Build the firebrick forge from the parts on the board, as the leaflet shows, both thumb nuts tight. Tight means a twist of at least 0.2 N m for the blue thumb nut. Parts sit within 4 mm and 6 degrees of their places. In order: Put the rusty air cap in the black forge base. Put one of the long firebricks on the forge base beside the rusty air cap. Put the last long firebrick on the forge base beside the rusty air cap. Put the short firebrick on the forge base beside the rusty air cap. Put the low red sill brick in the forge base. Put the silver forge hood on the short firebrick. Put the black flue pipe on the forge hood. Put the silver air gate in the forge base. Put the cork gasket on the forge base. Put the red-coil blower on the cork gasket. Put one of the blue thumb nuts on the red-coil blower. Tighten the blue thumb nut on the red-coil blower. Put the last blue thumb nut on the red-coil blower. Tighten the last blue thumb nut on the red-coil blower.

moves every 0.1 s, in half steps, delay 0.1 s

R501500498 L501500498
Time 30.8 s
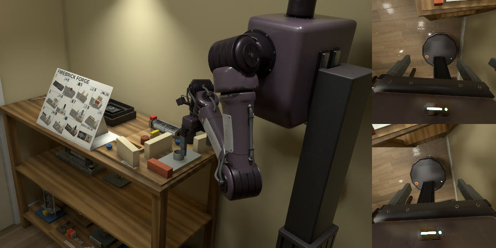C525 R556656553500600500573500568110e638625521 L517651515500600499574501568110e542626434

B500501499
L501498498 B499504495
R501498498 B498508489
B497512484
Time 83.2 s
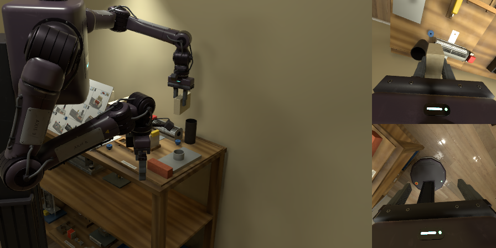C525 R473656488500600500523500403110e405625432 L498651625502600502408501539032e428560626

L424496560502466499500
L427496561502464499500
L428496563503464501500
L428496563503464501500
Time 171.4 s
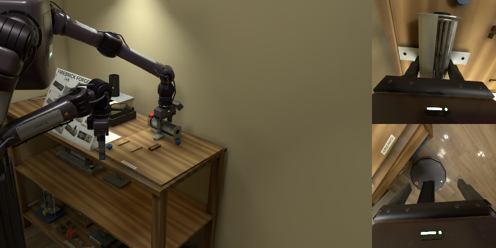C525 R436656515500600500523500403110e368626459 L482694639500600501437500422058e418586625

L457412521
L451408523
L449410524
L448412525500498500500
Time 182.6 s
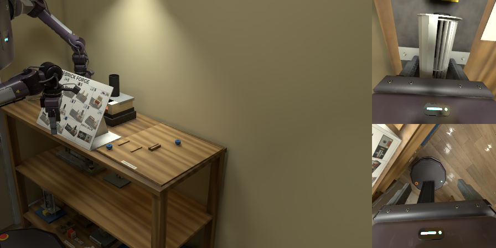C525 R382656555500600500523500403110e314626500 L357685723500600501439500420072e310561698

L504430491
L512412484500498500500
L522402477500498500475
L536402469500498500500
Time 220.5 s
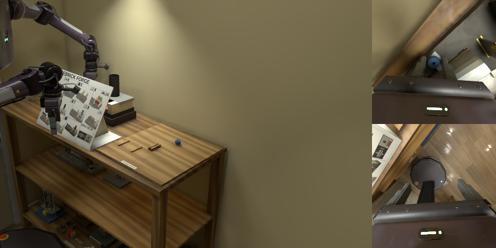C525 R382656555500600500523500403110e314626500 L369684735500600501516501401036e322569696

L498498496500398500500e500508497
L498496496500398500500
L500496497498398499464
L498498499500398500500
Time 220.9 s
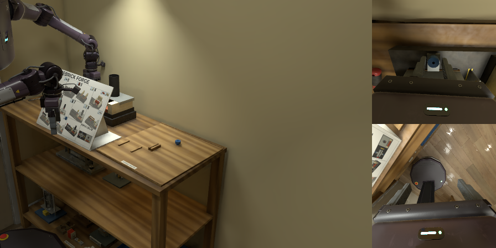C525 R382656555500600500523500403110e314626500 L369684735499600500575501434036e321571696

L497498498500404500500
L498498496500440500500
hold
hold
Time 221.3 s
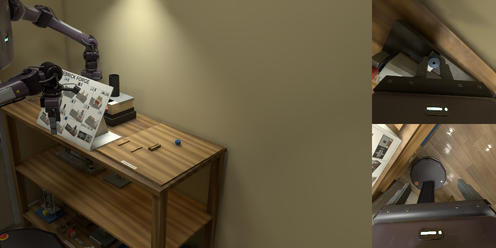C525 R382656555500600500523500403110e314626500 L369684735499600499600501494026e320573695

hold
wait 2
L500498497500544500500e508492499
L500498497500588500500
L500498497500602500500
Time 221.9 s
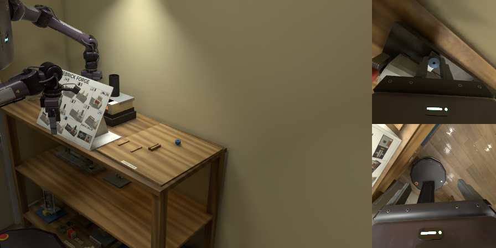C525 R382656555500600500523500403110e314626500 L369684735499600499598501481026e320572696

L500498497500602500500
L498498496500602500500
L498498496500604500500
L498498496500602500500e511488498
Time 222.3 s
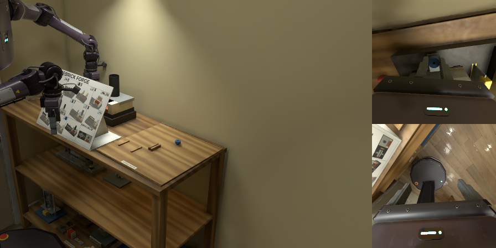C525 R382656555500600500523500403110e314626500 L369684735499600500556501417026e321571696

L498498496500602500500
L498498496500602500500
L498498496500602500500
L498498496500602500500
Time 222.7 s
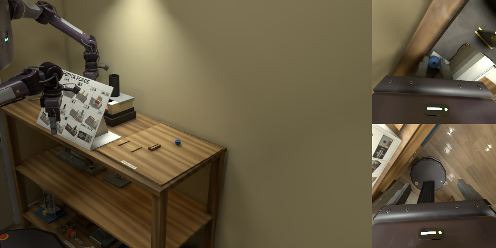C525 R382656555500600500523500403110e314626500 L369684735499600501491501400026e323568696

L498498496500604500514
L498498496500604500510
L498496496500596500500e511490498
L498496496500558500500
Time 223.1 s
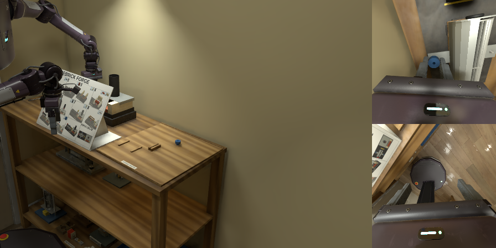C525 R382656555500600500523500403110e314626500 L369684735500600501417501445026e324567696

L498496499501520498500
L498498499
hold
hold
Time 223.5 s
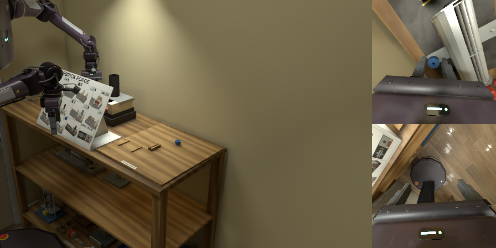C525 R382656555500600500523500403110e314626500 L369684735501600501405501468036e324565696

hold
L500496497500456500500
L498498496500412500500
L494498498500398500500
L497498498500398500500e501508498
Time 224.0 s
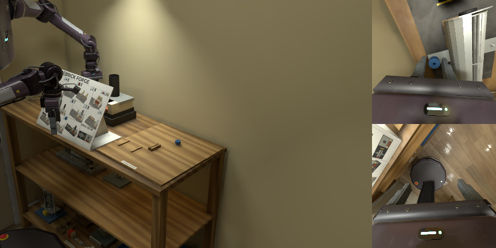C525 R382656555500600500523500403110e314626500 L369684735500600501421501439036e323567696

L498498499500398500500
L502496497498398499500
L498498496500398500500
L497498498500398500500
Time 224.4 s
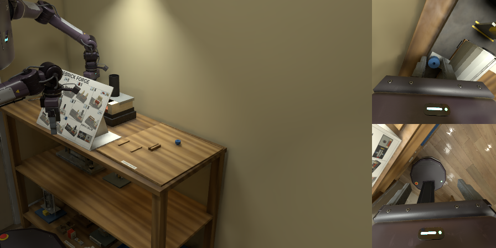C525 R382656555500600500523500403110e314626500 L369684735500600501487501401036e322568696

L497498498500398500500
L497498498500398500500
L500498497500396500500e507506498
L500496497498396499464
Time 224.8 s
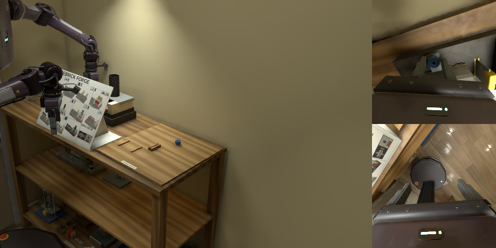C525 R382656555500600500523500403110e314626500 L369684735499600500561501421036e321571696

L500496497498398499500
L497498498500406500500
L498498496500442500500
L498498496500480500500
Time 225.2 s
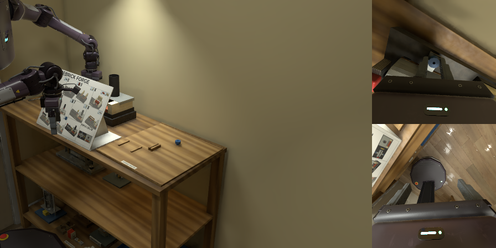C525 R382656555500600500523500403110e314626500 L369684735500600499599500485026e320572696

hold
hold
hold
hold
L498498496500544500500
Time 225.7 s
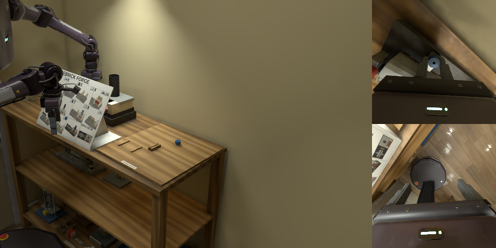C525 R382656555500600500523500403110e314626500 L369684735500600499600500494026e320573696

L498498496500588500500
L498498496500602500500
L498498496500602500500
L498498496501602498500e510490503
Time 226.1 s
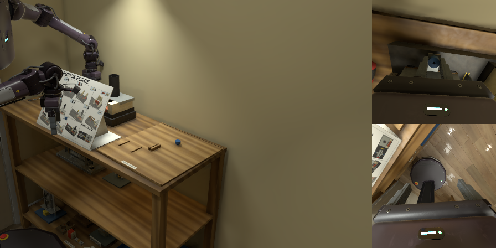C525 R382656555500600500523500403110e314626500 L369684735499600500578500437026e321572696

L498498496501602498500
L500498497500602500500
L500498497500604500500
L500498497500604500500
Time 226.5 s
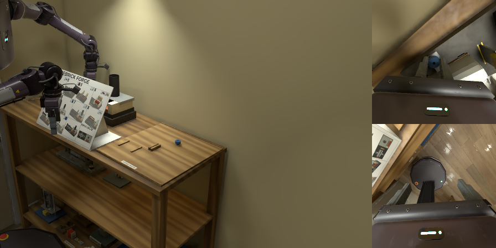C525 R382656555500600500523500403110e314626500 L369684735500600500510500401026e322569696

L498498496501602498500
L498498496501602498500e509490502
L498498496502602501515
L500498497502602501510
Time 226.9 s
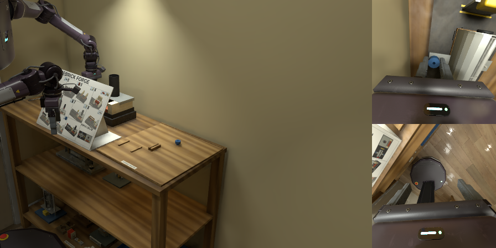C525 R382656555500600500523500403110e314626500 L369684735500600500437501423026e323567696

L500498497500596500500
L500498497501560498500
L498496499501520498500
hold
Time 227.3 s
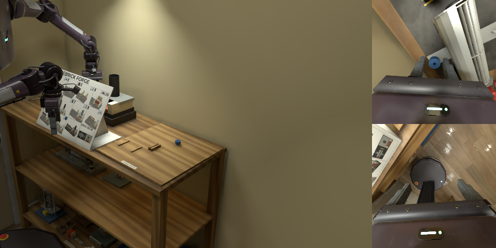C525 R382656555500600500523500403110e314626500 L370684735501600501405501468036e324566696

hold
hold
hold
L497498498500456500500
L497498498500412500500e503506500
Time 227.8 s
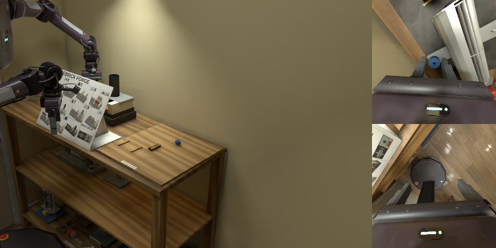C525 R382656555500600500523500403110e314626500 L370684735501600501405501468036e324566696

L497498498500398500500
L501496496500398500500
L498498496500396500500
L500498497500396500500
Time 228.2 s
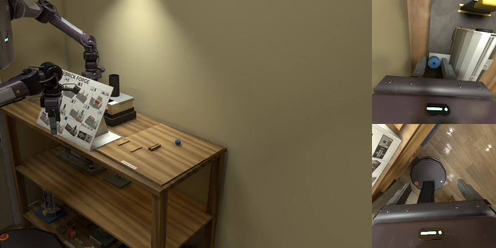C525 R382656555500600500523500403110e314626500 L369684735500600501450501413036e323567696

L497498498500398500500
L498498496500398500500
L498496496498398499500
L498496499498398499500e504506498
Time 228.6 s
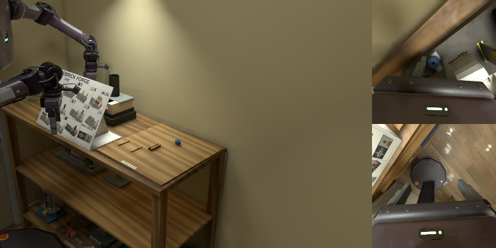C525 R382656555500600500523500403110e314626500 L369684735499600501526501404036e321570696

L498498499500396500500
L500498497500396500464
L498498496500398500500
L500496497500406500500
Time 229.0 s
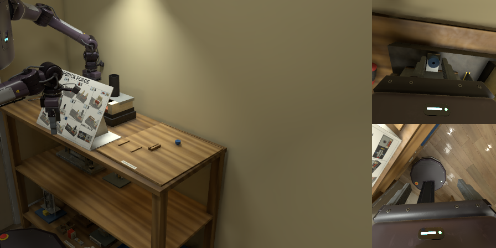C525 R382656555500600500523500403110e314626500 L369684735499600500587500451036e321572696

L498496496500440500500
hold
hold
hold
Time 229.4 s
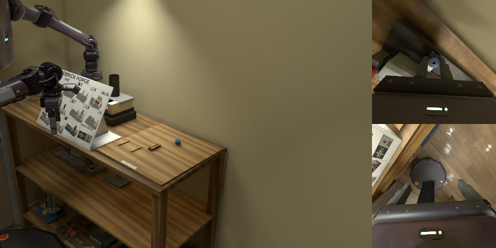C525 R382656555500600500523500403110e314626500 L369684735499600500600501495025e320573695

hold
hold
L498498496498544499500
L498498496500588500500
L500498497500602500500e511488498
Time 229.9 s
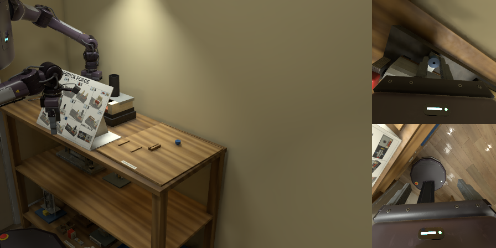C525 R382656555500600500523500403110e314625500 L369684735499600499596501472025e320573695

L500498497500602500500
L500498497500602500500
L500498497500602500500
L500498497500602500500
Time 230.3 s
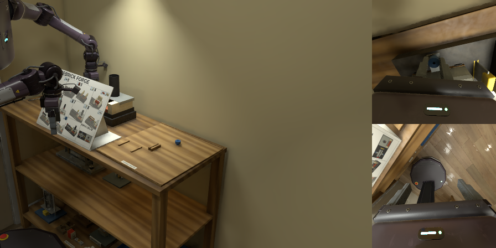C525 R382656555500600500523500403110e314626500 L369684735499600500548501413025e321570696

L500498497500604500500
L500498497500604500500
L500498497500602500500e511490498
L500498497500602500500
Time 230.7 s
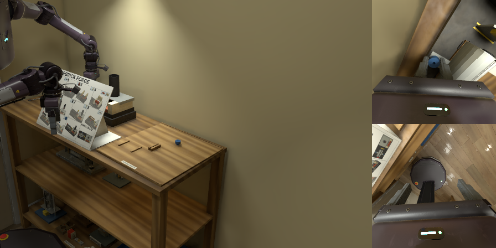C525 R382656555500600500523500403110e314626500 L369684735500600501472501404025e322569696

L500498497500602500514
L498498496500602500510
L498498496500596500500
L498498496500560500500e511490498
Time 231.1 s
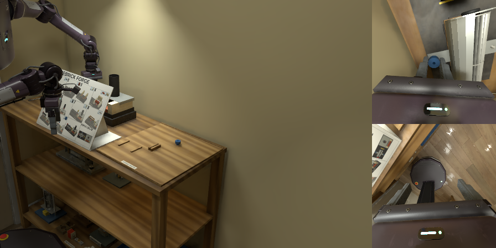C525 R382656555500600500523500403110e314626500 L369684735500600501413501451025e324567696

hold
hold
hold
hold
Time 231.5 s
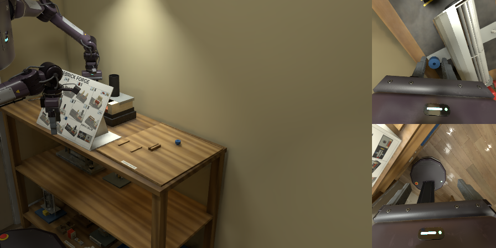C525 R382656555500600500523500403110e314626500 L370684735500600501405501467035e325565696

hold
hold
hold
L500496497500458500500
L500496497500414500500
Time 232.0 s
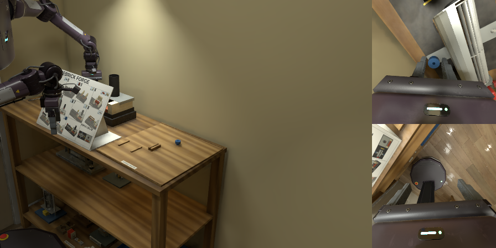C525 R382656555500600500523500403110e314626500 L369684735500600501406501467035e325565696

L497498498500400500500
L497498498500400500500
L498498496500400500500
L500498497500398500500
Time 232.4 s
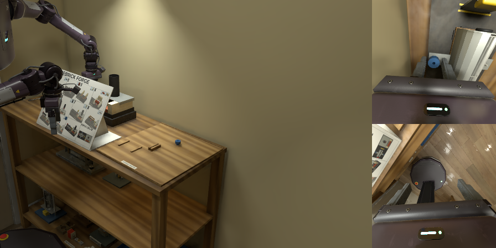C525 R382656555500600500523500403110e314626500 L369684735500600501450500414035e323568696

L498498496500398500500
L498498496500400500500e501506498
L498498496500400500500
L501496498500398500500
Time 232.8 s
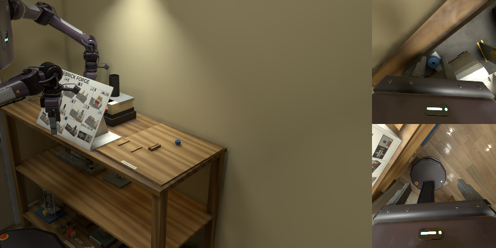C525 R382656555500600500523500403110e314626500 L369684735499600500525501403035e322570696

L498498499500398500500
L498498496500400500464
L497498498500400500500
L497496498500406500500
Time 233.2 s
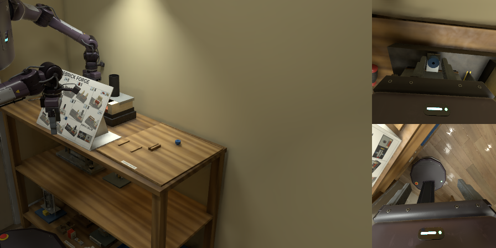C525 R382656555500600500523500403110e314626500 L369684735499600500586501448035e321572696

L500496497501442498500
L500498497501480498500
hold
hold
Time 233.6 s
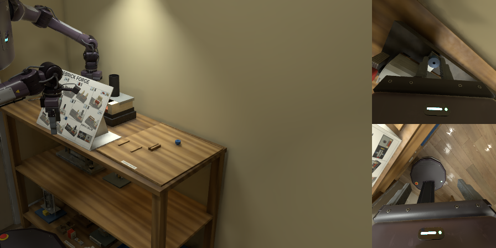C525 R382656555500600500523500403110e314626500 L369684735499600500600501492026e320573695

hold
hold
L500498497500544500500e513492500
L500498497500586500500
L500498497500600500500
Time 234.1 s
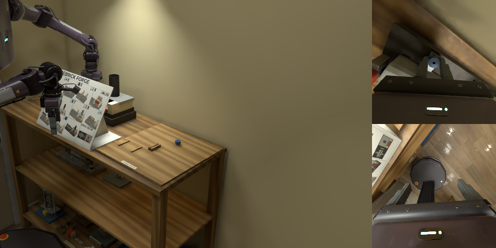C525 R382656555500600500523500403110e314626500 L369684735499600500598501478026e320572696

L500498497500602500500
L500498497500602500500
L500498497500600500500
L500498497500600500500
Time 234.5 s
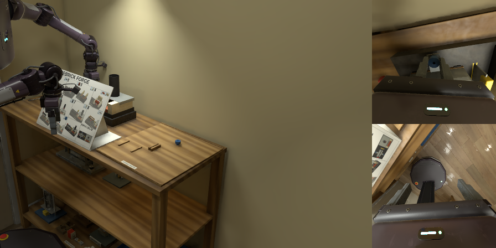C525 R382656555500600500523500403110e314625500 L369684735499600500555501416026e321571696

L500498497500602500500
L500498497500602500500e511488498
L500498497500602500500
L501498496500602500500
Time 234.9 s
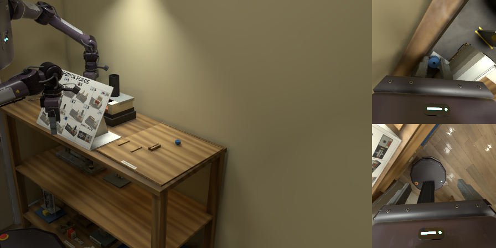C525 R382656555500600500523500403110e314626500 L369684735500600501480501402026e323569696

L501498496500600500514
L498498496500600500510
L498498496500594500500
L498496496500558500500
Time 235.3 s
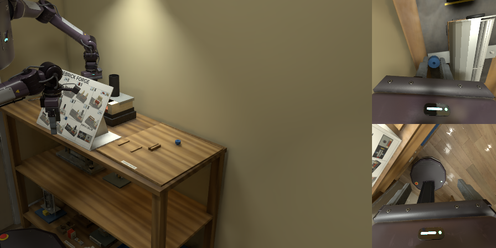C525 R382656555500600500523500403110e314626500 L369684735500600501417501444026e324567696

L498496496500520500500
hold
L496498499
hold
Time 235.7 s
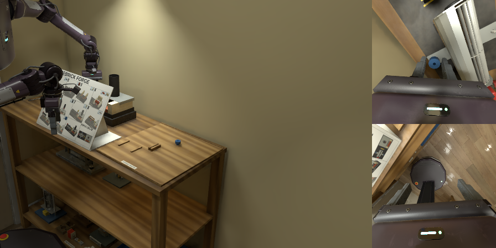C525 R382656555500600500523500403110e314626500 L370684735500600500405501468036e324566696

hold
hold
L498498496501456498500e502500501
L498498496500412500500
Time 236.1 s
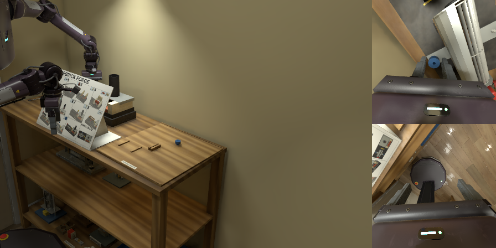C525 R382656555500600500523500403110e314626500 L370684735501600500407501463036e324566696

L498496499500398500500
L498498499500398500500
L497498498500398500500
L498498496500398500500
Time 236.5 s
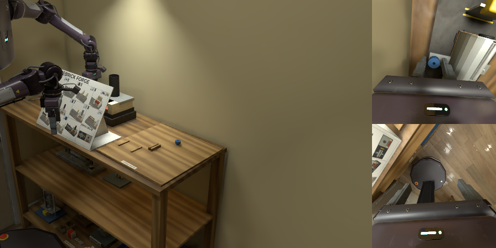C525 R382656555500600500523500403110e314626500 L369684735500600501460501409036e323568696

L498498496500398500500
L498498499500398500500
L498496499500396500500e502506497
L500496497500398500500
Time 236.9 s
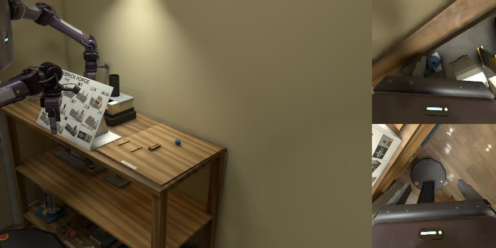C525 R382656555500600500523500403110e314626500 L369684735500600501536501407036e321570696

L500496497498398499500
L496498495498398499464
L497498498500398500500
L497498498500404500500
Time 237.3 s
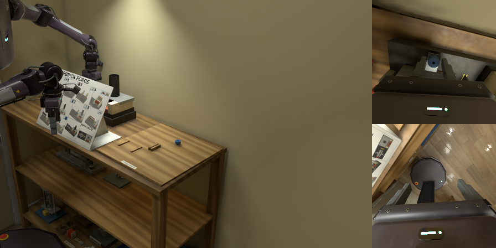C525 R382656555500600500523500403110e314626500 L369684735500600500592500460036e320572696

L498498496500442500500
L500498497500480500500
hold
hold
